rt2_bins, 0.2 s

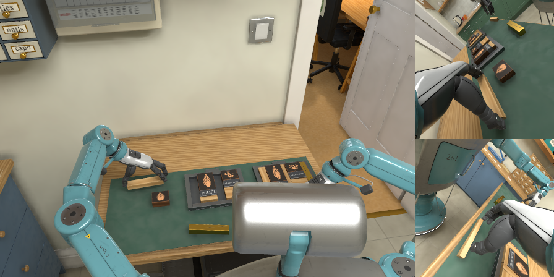R 397 -182 954, 0 -1 -100, -7 100 -1, 64, tips 15 7 124, 21 86 125, 4 86 126. L 624 286 934, 1 -2 -100, -6 100 -2, 96, tips 15 19 119, 21 -111 122, 4 -111 123. Camera -155 171 1729, 77 -10 -63, -15 -99 -3

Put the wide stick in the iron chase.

0 128 128 128 128 128 128 85 128 128 128 128 128 128 128 128 128 128 125 132 128 128 139 0 128 128 128 128 128 128 128 128 128
